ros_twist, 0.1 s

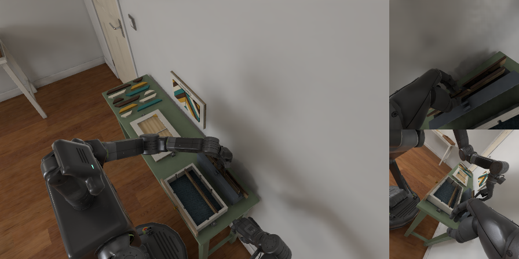R 401 -300 175, 0 10 -99, -1 99 10, 20, tips 15 29 125, 23 64 126, 6 64 125, -10 40 66, -21 39 60. L 558 7 132, -18 0 -98, -98 1 18, 14, tips 15 -32 124, 23 -61 125, 6 -61 125, -10 -40 66, -21 -39 60. Base. Camera 123 -425 1185, 34 52 -78, 83 -56 -2

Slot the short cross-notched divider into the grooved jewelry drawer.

right_twist: {linear: {x: 0.000, y: 0.000, z: 0.000}, angular: {x: 0.00, y: 0.00, z: 0.00}}
right_gripper: {position: 0.020}
right_thumb: {thumb_x: 0.000, thumb_y: 0.000, thumb_z: 0.000}
right_index: {index_x: 0.000, index_y: 0.000, index_z: 0.000}
right_middle: {middle_x: 0.000, middle_y: 0.000, middle_z: 0.000}
right_ring: {ring_x: 0.000, ring_y: 0.000, ring_z: 0.000}
right_little: {little_x: 0.000, little_y: 0.000, little_z: 0.000}
left_twist: {linear: {x: -0.010, y: -0.001, z: -0.071}, angular: {x: 0.00, y: 0.00, z: 0.00}}
left_gripper: {position: 0.014}
left_thumb: {thumb_x: 0.000, thumb_y: 0.000, thumb_z: 0.000}
left_index: {index_x: 0.000, index_y: 0.000, index_z: 0.000}
left_middle: {middle_x: 0.000, middle_y: 0.000, middle_z: 0.000}
left_ring: {ring_x: 0.000, ring_y: 0.000, ring_z: 0.000}
left_little: {little_x: 0.000, little_y: 0.000, little_z: 0.000}
cmd_vel: {linear: {x: 0.000, y: 0.000}, angular: {z: 0.00}}
